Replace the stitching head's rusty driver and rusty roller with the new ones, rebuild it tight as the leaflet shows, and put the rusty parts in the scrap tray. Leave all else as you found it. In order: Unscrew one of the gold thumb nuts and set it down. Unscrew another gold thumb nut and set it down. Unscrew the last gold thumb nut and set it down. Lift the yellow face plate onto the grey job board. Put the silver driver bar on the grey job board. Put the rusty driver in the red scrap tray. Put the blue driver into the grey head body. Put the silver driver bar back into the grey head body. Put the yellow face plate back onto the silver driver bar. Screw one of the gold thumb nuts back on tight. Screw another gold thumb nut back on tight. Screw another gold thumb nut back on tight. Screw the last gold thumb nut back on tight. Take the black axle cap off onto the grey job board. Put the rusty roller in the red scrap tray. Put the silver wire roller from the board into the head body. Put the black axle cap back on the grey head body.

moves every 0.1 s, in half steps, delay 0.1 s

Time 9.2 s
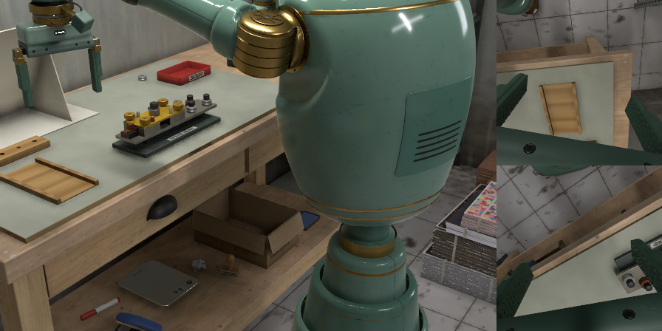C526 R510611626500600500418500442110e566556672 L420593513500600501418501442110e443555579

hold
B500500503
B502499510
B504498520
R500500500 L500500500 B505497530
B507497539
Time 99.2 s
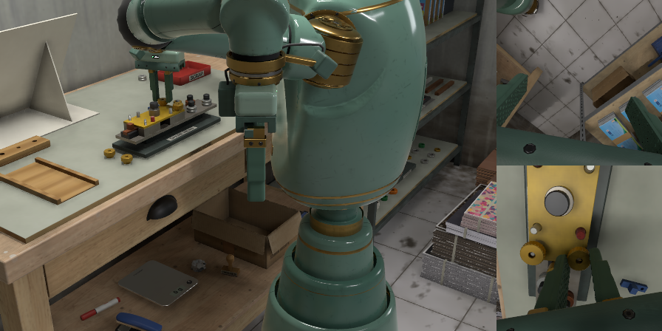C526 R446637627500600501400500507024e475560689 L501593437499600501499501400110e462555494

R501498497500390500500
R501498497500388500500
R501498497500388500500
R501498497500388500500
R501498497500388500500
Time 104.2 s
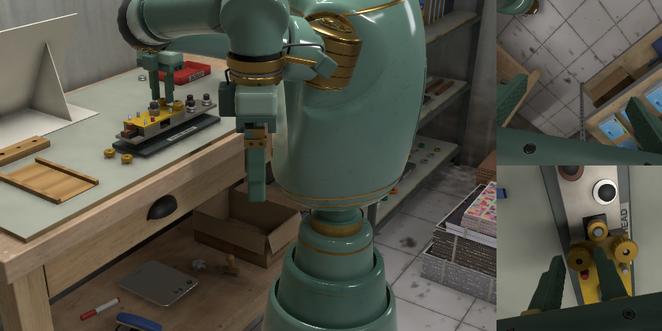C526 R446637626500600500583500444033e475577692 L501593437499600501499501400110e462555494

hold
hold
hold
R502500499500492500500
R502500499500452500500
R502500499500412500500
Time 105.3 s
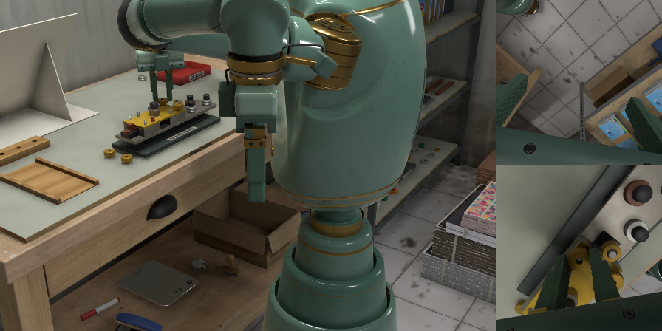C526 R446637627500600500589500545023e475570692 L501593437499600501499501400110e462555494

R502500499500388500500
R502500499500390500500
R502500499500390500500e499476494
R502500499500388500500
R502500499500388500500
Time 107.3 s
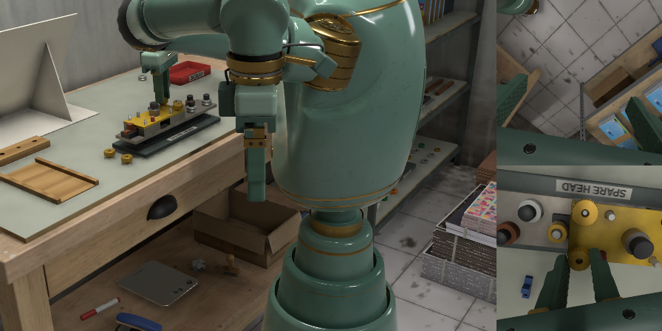C526 R446637627500600500492500400023e475553686 L501593437499600501499501400110e462555494

R501500497500396500500
R501500497500434500500
hold
hold
hold
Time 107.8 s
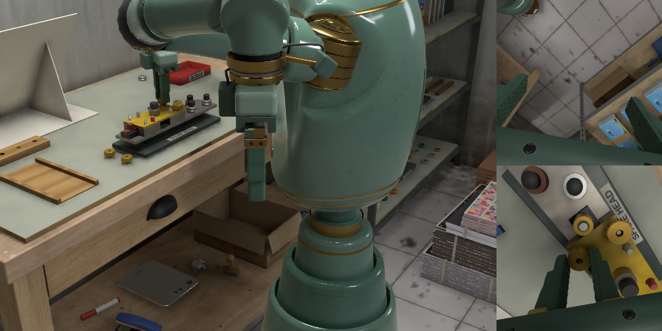C526 R446637627500600500550500414023e475552686 L501593437499600501499501400110e462555494

R501500497500500500514
R501500497500500500510
hold
hold
R501498502498526501500
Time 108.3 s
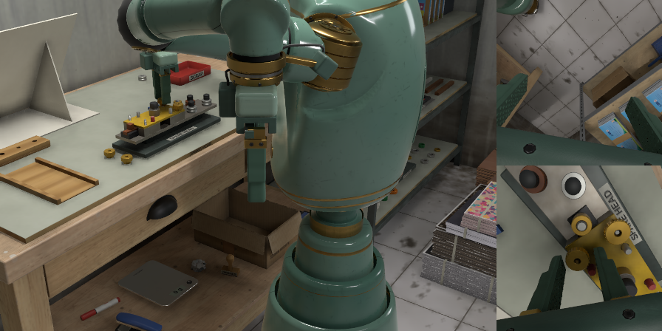C526 R446637626500600500551500414033e475552686 L501593436499600501499501400110e462555494

R500498500498570501500
R500500500500600500500
R500500500500610500500
R500500500500610500500e499506503
R503500501500612500500
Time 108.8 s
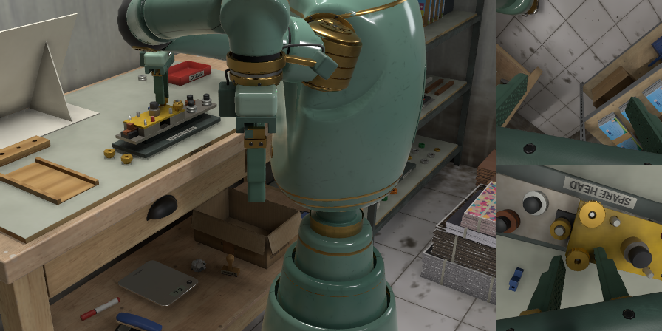C526 R446637626500600500468500405033e475554687 L501593436499600501499501400110e462555494

R503498501500612500500
R500500500500612500500
R500500500500610500500
R500498500498612501500
R503500501498610501500
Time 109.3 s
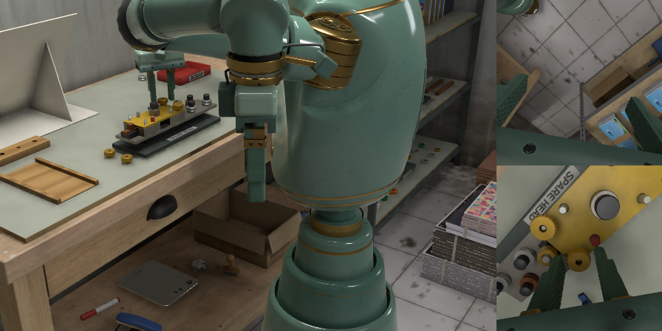C526 R446637626500600500402500480033e475558689 L501593436499600501499501400110e462555494

R501500502500610500500
R500500500500610500500
R500498500500610500500e498510501
R502500499500610500500
R502498499500612500500
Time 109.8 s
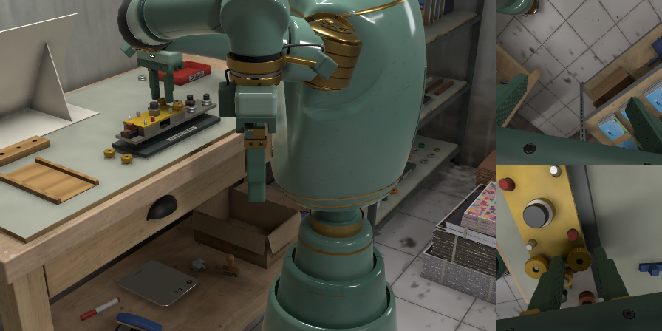C526 R446637626500600500433500574033e475562690 L501593437499600501499501400110e462556494

R503498501500612500500
R501500502500612500500
R500500500500610500500
R500500500500610500500
R502500499500612500500
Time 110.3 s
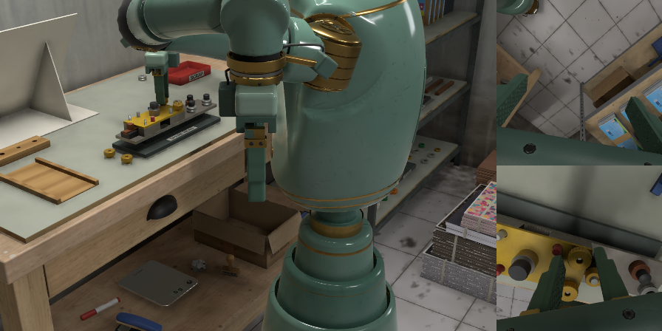C526 R446637626500600500530500595033e475567691 L501593436499600501499501400110e462555494

R502500499500610500500e502510504
R500500500500610500500
R501500502500612500500
R503500501500610500500
R500498500500612500500
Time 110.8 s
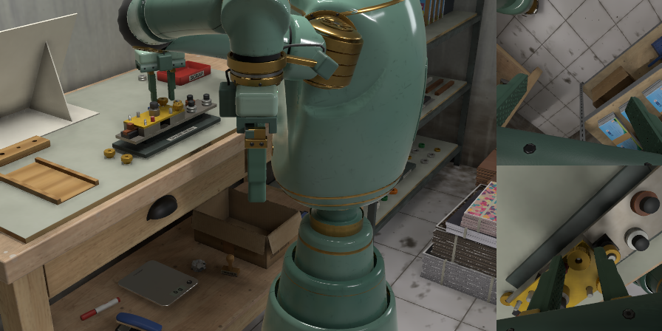C526 R446637626500600500597500522033e475571692 L501593437499600501499501400110e462555494

R500500500500612500500
R503500501500610500500
R503500501500586500500
R500500500500540500500
R500498500500510500500
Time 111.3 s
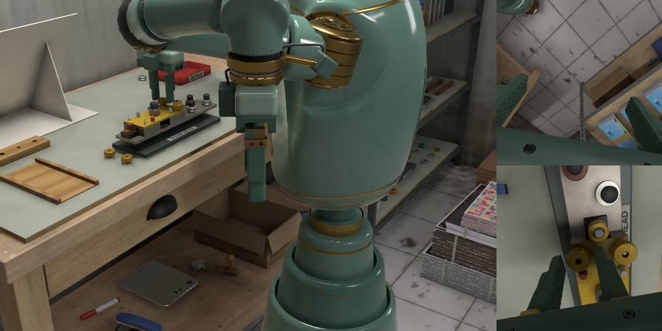C526 R446637626500600500583500445033e475576692 L501593437499600501499501400110e462555494

hold
R502500499500500500480
hold
R502500499
hold
R502500499500474500500
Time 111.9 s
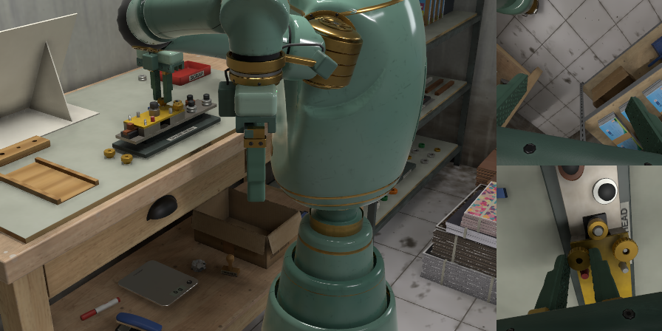C526 R446637626500600501583500444023e475576692 L501593437499600501499501400110e462555494

R502500499500430500500e500480500
R502500499500400500500
R502500499500390500500
R502500499500390500500
R502500499500390500500
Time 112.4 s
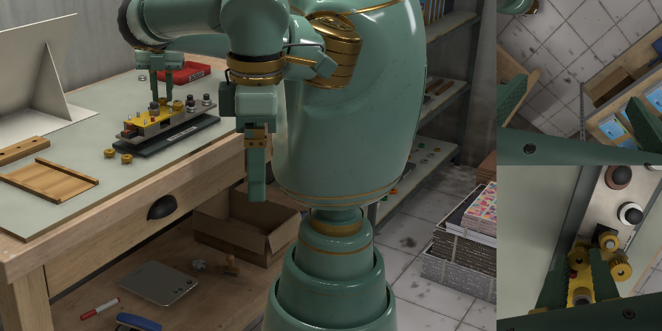C526 R446637626500600500599500516023e475571692 L501593437499600501499501400110e462555494

R502500499500388500500
R502500499500388500500
R502500499500388500500e499474494
R502500499500390500500
R502500499501388502500
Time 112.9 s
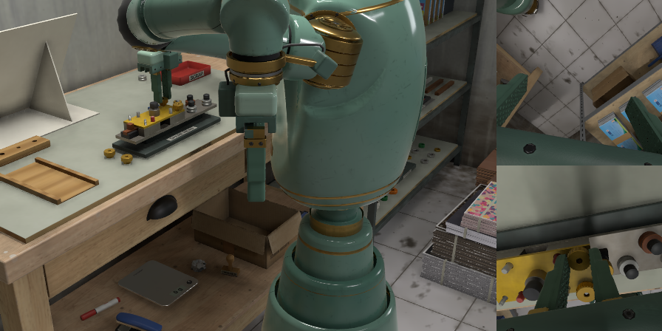C526 R446637626500600500536500593023e475566691 L501593437499600501499501400110e462555494

R502500499501388502500
R502500499502390499500
R502500499502388499500
R502500499500390500500
R502500499500390500500
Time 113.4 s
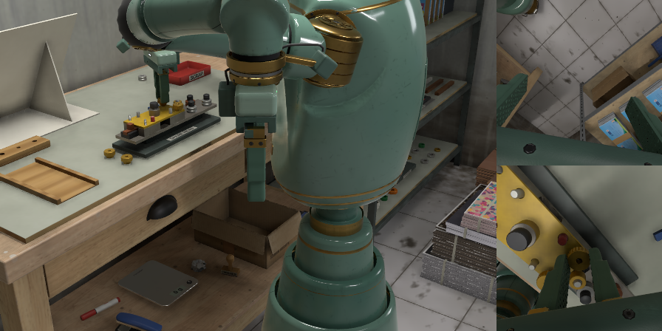C526 R446637627500600500438500578023e475562690 L501593437499600501499501400110e462555494

R501500497500388500500
R501500497500388500500
R501500497500388500500
R501500497500388500500e501480493
R501500497500388500500
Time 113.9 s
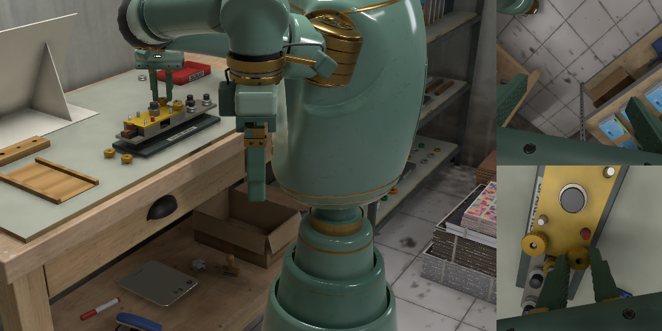C526 R446637627500600500401500486023e475557688 L501593437499600501499501400110e462555494

R501500497500390500500
R501500497500388500500
R501500497500388500500
R501500497500390500500
R501500497500388500500e499486494
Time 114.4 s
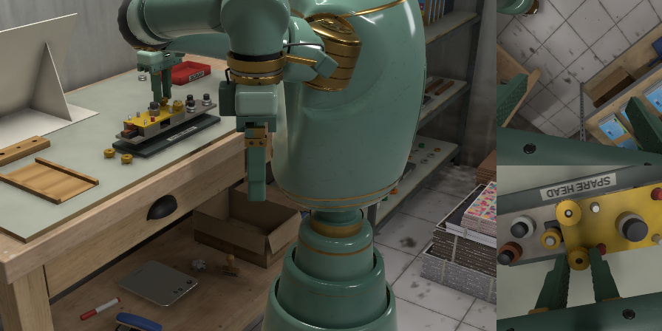C526 R446637627500600500462501407023e475554687 L501593437499600501499501400110e462555494

R501500497500388500500
R501500497500390500500
R501500497500416500500
R501500497500458500500
hold
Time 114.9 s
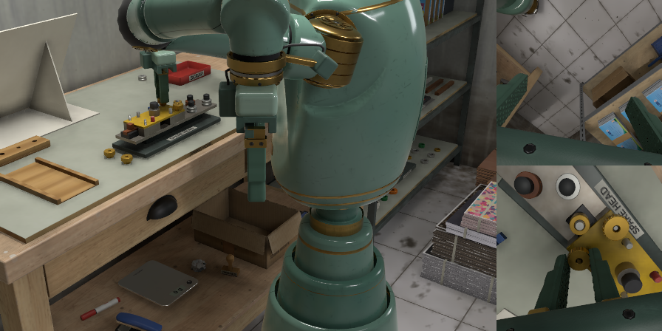C526 R446637627500600500549500413023e475552686 L501593437499600501499501400110e462555494

hold
R501500497500500500515
R501500497500500500510
hold
hold
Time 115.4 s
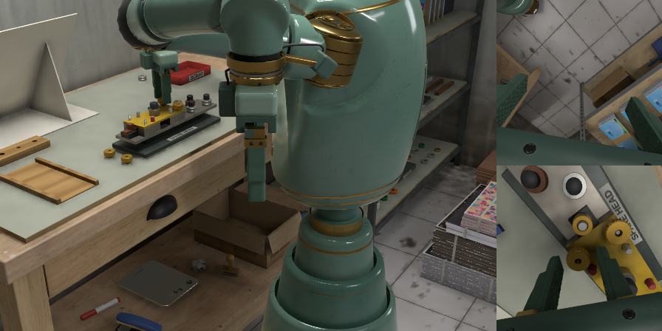C526 R446637626500600501551500414033e475552686 L501593436499600501499501400110e462555494

R501498502500508500500
R501500502500544500500
R500500500498582501500
R502500499498602501500
R502498499500604500500e499508503
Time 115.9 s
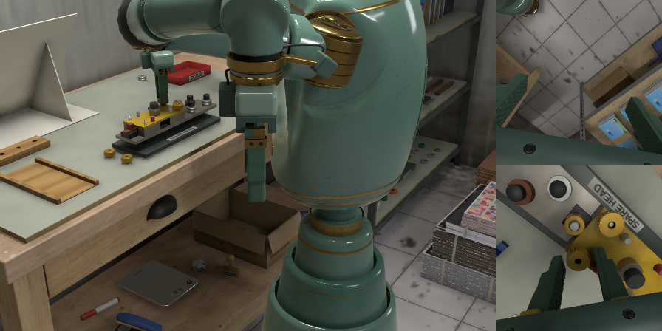C526 R446637626500600500512500401033e475554687 L501593436499600501499501400110e462555494

R501498502500604500500
R500500500500604500500
R502500499500604500500
R501500502500604500500e501504502
R501500502498604501500
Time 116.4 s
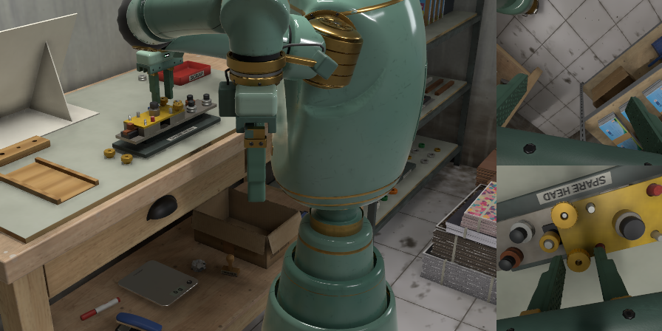C526 R446637626500600501424501435033e475556688 L501593437499600501499501400110e462555494

R500498500498604501500
R502498499500602500500
R502500499500602500500
R502500499500604500500
R501500502500604500500
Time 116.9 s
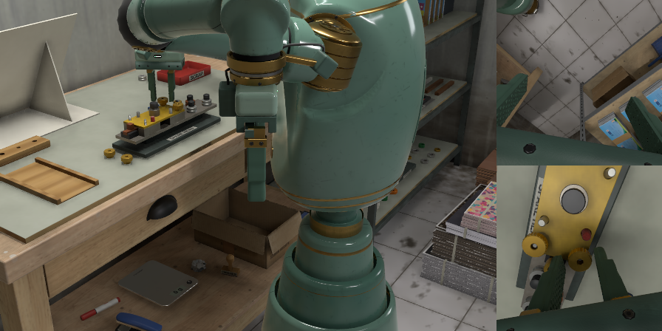C526 R446637626500600500403500526033e475559689 L501593436499600501499501400110e462555494

R501500502500604500500
R500500500500596500500
R500498500500562500500
hold
hold
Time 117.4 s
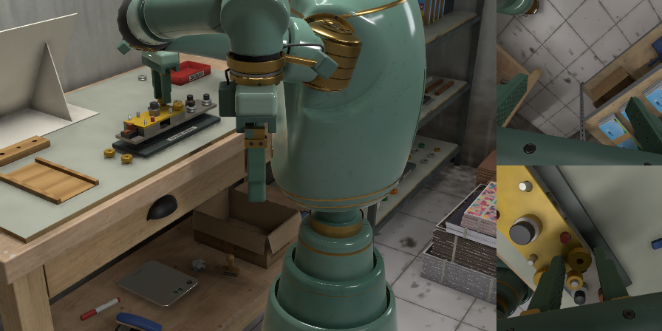C526 R446637626501600500448500586033e475562690 L501593437499600501499501400110e462555494

R502500499501500502480
hold
hold
hold
R502500499500492500500
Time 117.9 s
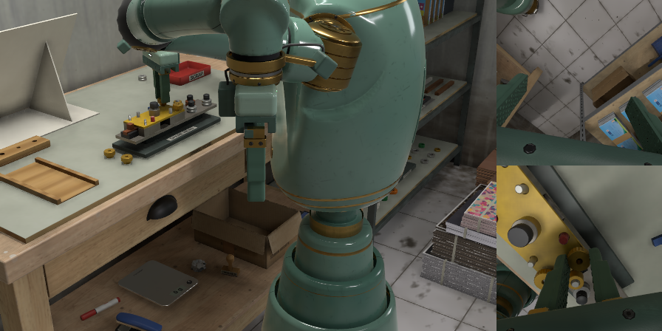C526 R446637627500600500449500586023e475562690 L501593437499600501499501400110e462556494

R502500499500456500500
R502500499500416500500
R501500497500398500500
R501500497500398500500
R501500497500396500500e499482494
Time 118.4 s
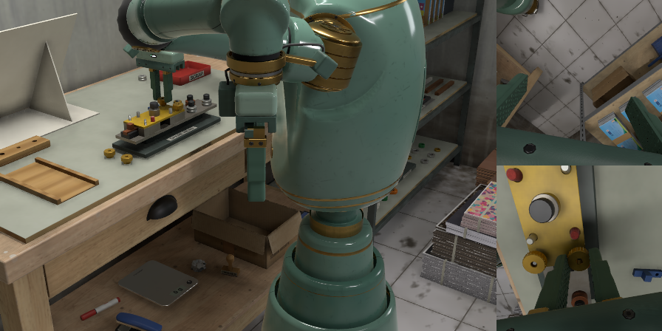C526 R446637627500600500405500532023e475560689 L501593437499600501499501400110e462556494

R501500497500396500500
R501500497500396500500
R501500497500396500500
R501500497500394500500
R501500497500394500500
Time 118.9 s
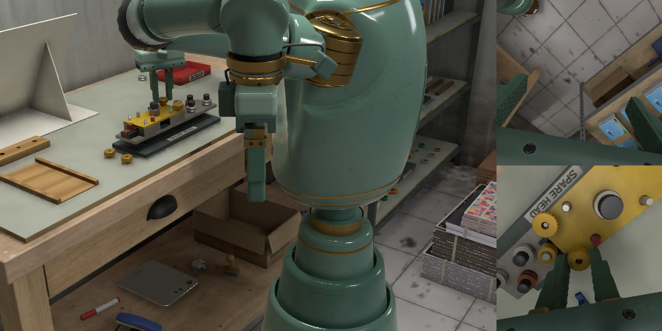C526 R446637627500600500421500439023e475556688 L501593437499600501499501400110e462555494

R501500497500396500500
R501500497500396500500
R502500499500398500500
R502500499500398500500e500484491
R502500499500396500500
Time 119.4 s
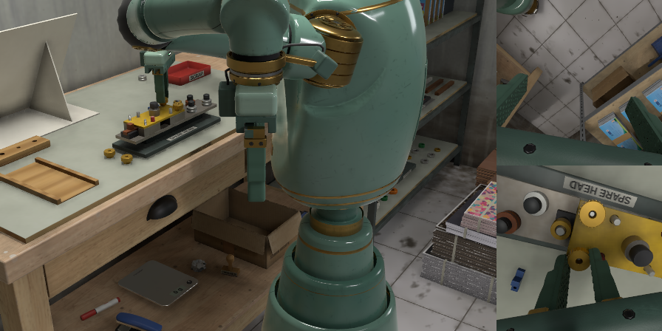C526 R446637627500600500506500400023e475553687 L501593437499600501499501400110e462555494

R502500499500402500500
R502500499500438500500
hold
hold
R502500499500500500500
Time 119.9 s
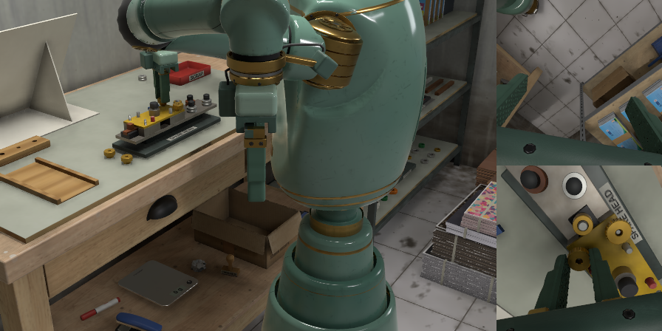C526 R446637627500600500550500414023e475552686 L501593437499600501499501400110e462555494

R502496499500502500500
R503474507500514500500
R505452520500532500500
R509462542502560499500
R510486557500586500500
R509502565500598500500
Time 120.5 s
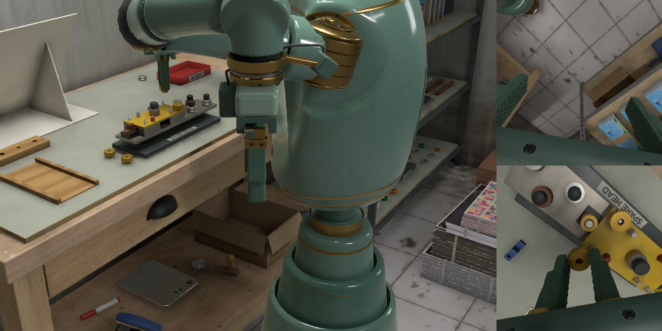C526 R447630634500600500509500400023e483550693 L502593436499600501499501400110e462555494

R510506562499600498500
R510512559500600500500e540536547
R510520557500600500500
R509528556500602500500
R508532554502600499500
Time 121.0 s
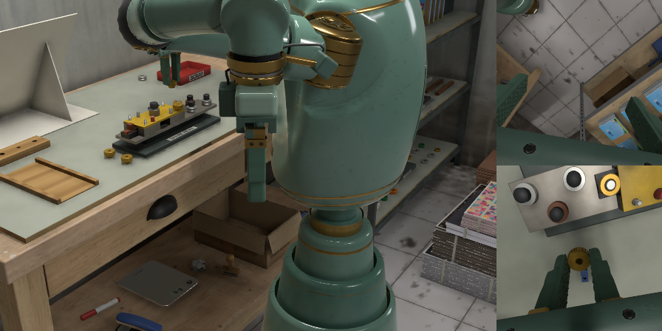C526 R450634650500600500425500434023e493559705 L501593437499600501499501400110e462555494

R506536550502600499500
R508538549500600500500e533544528
R508540549500600500500
R508544549500598500500
R505550538501576502500
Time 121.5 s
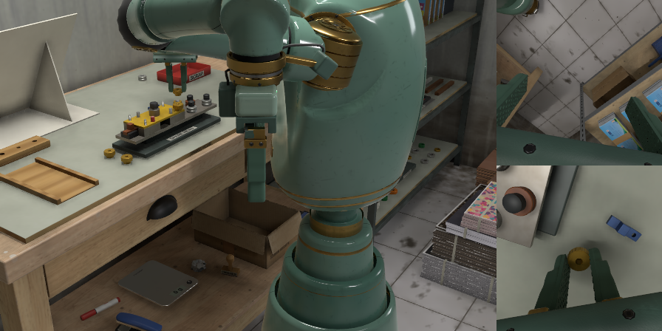C526 R452645664501600500402501522023e502569712 L501593437499600501499501400110e462555494

R504556522501548502500
R502542510501524502500
R502522504500508500500
R500508500
hold
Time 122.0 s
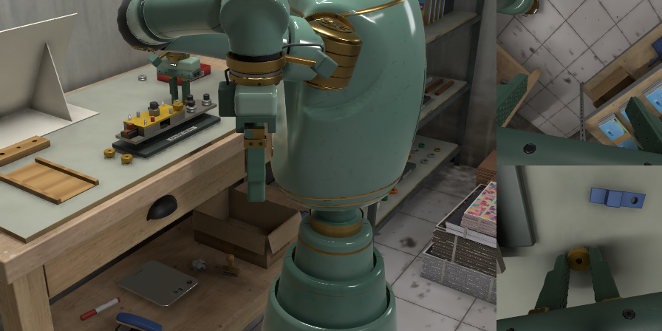C526 R452654667500600500410500543023e503573712 L502593437499600501499501400110e462555494

hold
hold
R500502500500500500514
R500502500500500500512
hold
hold
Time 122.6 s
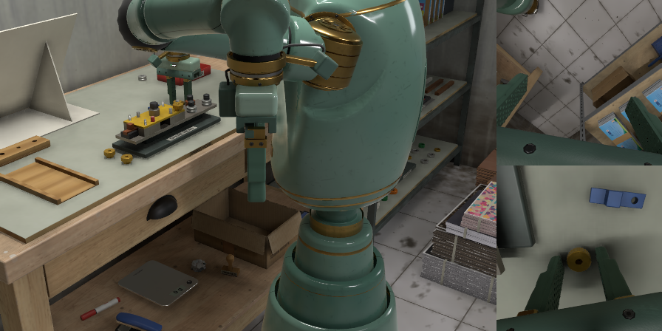C526 R452655667500600500410500544035e502573712 L501593437499600501499501400110e462555494

R502476495500514500500
R502440486500540500500
R504422476500568500500
R505428469500590500500
R506446462500602500500e485482492
